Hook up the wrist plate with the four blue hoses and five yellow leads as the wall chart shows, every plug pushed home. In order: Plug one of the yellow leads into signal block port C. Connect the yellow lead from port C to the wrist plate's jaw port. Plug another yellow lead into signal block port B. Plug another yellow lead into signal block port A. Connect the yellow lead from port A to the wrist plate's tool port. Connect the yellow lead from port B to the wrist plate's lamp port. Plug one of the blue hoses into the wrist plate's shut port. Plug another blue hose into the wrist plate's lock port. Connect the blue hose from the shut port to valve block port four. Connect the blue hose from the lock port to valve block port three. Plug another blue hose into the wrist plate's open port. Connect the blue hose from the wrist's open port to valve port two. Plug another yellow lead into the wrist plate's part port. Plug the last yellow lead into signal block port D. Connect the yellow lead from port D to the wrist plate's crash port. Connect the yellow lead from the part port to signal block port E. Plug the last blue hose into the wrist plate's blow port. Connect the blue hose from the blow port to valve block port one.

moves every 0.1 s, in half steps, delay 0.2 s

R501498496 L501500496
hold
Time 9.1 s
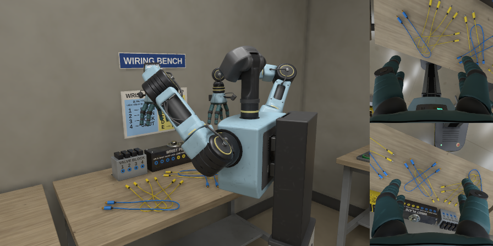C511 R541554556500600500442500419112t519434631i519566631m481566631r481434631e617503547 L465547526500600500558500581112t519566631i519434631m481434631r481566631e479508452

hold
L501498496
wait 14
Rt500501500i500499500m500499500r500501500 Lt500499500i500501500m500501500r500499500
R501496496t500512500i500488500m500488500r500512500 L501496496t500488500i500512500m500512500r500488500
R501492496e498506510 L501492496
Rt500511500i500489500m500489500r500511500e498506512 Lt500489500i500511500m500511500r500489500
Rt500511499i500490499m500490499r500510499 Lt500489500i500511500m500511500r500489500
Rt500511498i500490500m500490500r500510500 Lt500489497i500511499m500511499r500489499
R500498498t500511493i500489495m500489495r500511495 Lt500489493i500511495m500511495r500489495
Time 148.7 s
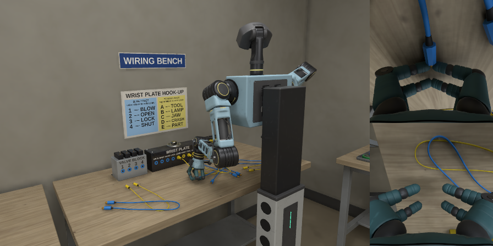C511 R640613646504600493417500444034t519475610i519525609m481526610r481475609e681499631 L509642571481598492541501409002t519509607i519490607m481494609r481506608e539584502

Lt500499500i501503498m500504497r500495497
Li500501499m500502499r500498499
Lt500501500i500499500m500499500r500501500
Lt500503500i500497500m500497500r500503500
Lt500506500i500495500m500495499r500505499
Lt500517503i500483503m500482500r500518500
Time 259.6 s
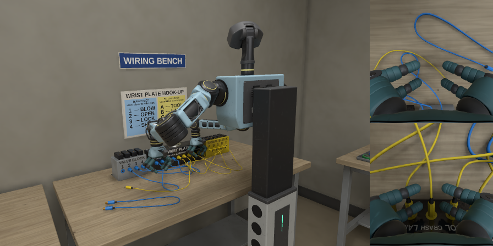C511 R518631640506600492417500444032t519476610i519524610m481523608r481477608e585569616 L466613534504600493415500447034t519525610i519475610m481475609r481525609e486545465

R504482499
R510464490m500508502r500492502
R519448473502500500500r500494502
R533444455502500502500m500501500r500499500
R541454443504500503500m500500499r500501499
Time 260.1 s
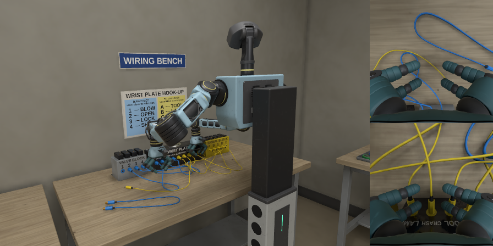C511 R518628639506600492417500444035t519475610i519525610m481526610r481474611e586570616 L465613534505600493415500447034t519525610i519475610m481475609r481525609e486545465

R538470448m500499499
R527484464
hold
hold
hold
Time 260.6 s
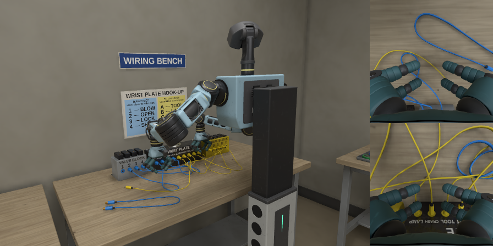C511 R524620631504600494417500444035t519475610i519525610m481525610r481474610e594576613 L466613534504600493415500447034t519525610i519475610m481475609r481525609e487545465

hold
hold
B500504500
B500510500
B500518500
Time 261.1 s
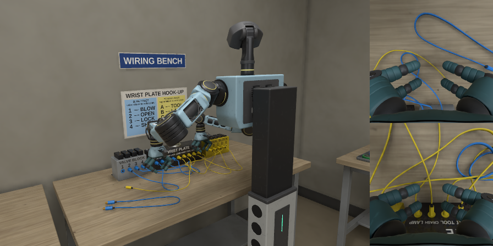C511 R524620630505600494417500444035t519475610i519525610m481525610r481474610e595576613 L466613534504600493415500447034t519525610i519475610m481475609r481525609e486545465

B500525500
B500532500
B499538500
B499544499
B500549499
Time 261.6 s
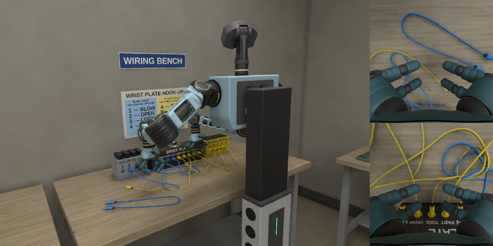C511 R514620624504600494417500444035t519475610i519525610m481525610r481474610e586576607 L456613527504600493415500447034t519525610i519475610m481475609r481525609e478545460

B500553500
B499557500
B499560499
B500562499
B500563500
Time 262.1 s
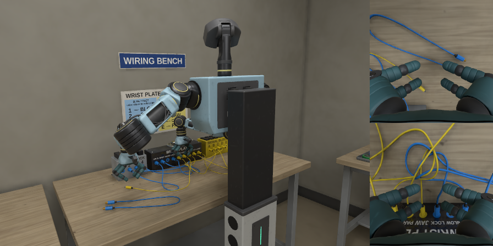C511 R494620610505600494417500444035t519475610i519525610m481525610r481474610e564576592 L435613513504600493415500447034t519525610i519475610m481475609r481525609e456545445

B499563500
B499562499
B500561499
B500558500
B499555500
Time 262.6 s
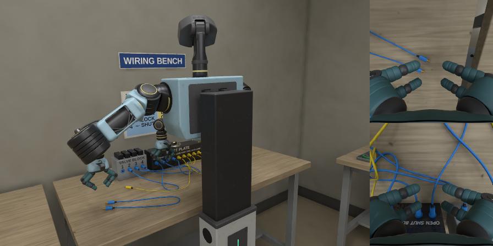C511 R464620589505600494417500444035t519475610i519525610m481525610r481474610e537576573 L405613493505600493415500447034t519525610i519475610m481475609r481525609e429545427

B499551500
B500546499
B500540499
B500534500
B500527500
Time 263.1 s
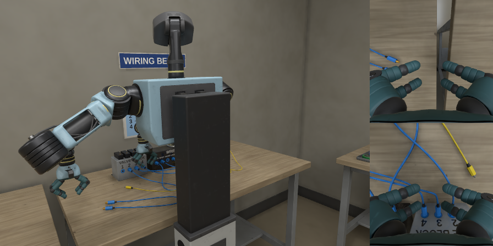C511 R442620574505600494417500444035t519475610i519525610m481525610r481474610e514576558 L382613478505600494415500447034t519525610i519475610m481475609r481525609e405545411

B500520500
B500513500
hold
hold
hold
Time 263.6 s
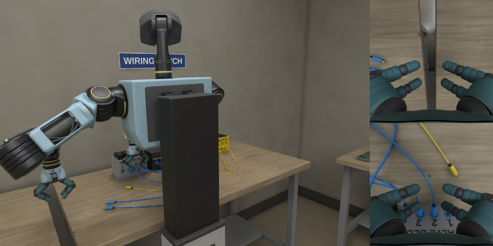C511 R432620568505600494417500444035t519475610i519525610m481525610r481474610e503576550 L373613472505600493415500447034t519525610i519475610m481475609r481525609e394545404

R502502490500488500500
R499504475500474500500
R496506458500454500500
R496510446500438500500
R495518438500424502500
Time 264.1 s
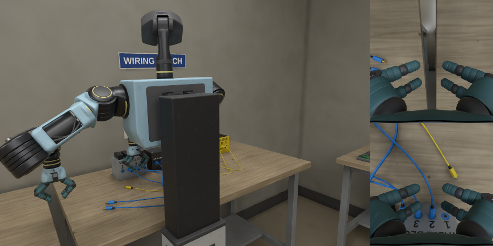C511 R433621567505600494420500440035t519475610i519525610m481525610r481474610e503576550 L373613472504600493415500447034t519525610i519475610m481475609r481525609e394545404

R496526434500416502500
R495546438498422500500
R495566450498436500500
R496574467498458500500
R499570482
